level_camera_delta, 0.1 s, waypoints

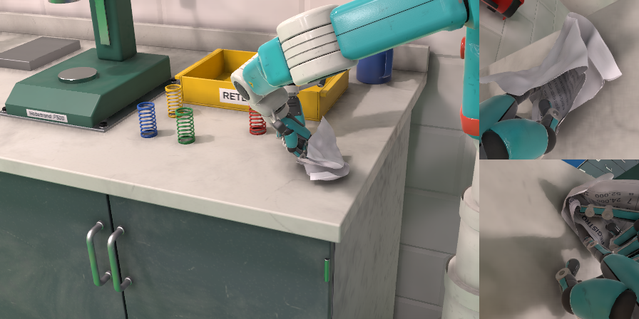R 78 479 996, -3 99 16, 13 16 -98, 0, tips 21 55 58, 18 99 58, 3 27 42, -7 24 39, -14 25 36. L 65 466 902, -16 98 -7, -90 -18 -39, 0, tips 21 -55 58, 17 -94 65, 3 -26 42, -6 -25 39, -14 -25 36. Camera 1324, -2 45 89, 100 4 0

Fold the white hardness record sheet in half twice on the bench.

R500503502502500500500t500500499i500494509m500500500r501500501l501499500 L509502501501499501500t500500501i501500499m500500501r500500500l499501500
